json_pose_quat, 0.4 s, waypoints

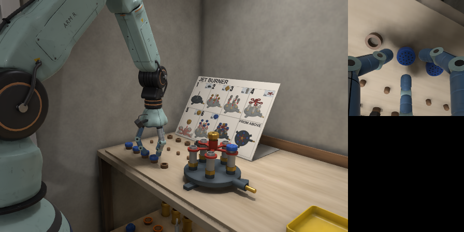R 417 169 55, -1 0 -100, 11 99 -1, 43, tips 0 -29 146, 25 15 146, -26 15 146. Camera -91 -538 379, 63 74 -23, 76 -65 0
{"arm": {"position": [0.417, 0.169, 0.055], "rotation": [0.004, -0.056, -0.998, 0.002], "gripper": 0.043, "thumb": [0.000, -0.029, 0.146], "index": [0.025, 0.015, 0.146], "middle": [-0.026, 0.015, 0.146]}}

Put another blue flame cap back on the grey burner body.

{"arm": {"position": [0.417, 0.169, 0.032], "gripper": 0.037, "thumb": [0.000, -0.026, 0.146], "index": [0.022, 0.013, 0.146], "middle": [-0.023, 0.013, 0.146]}}
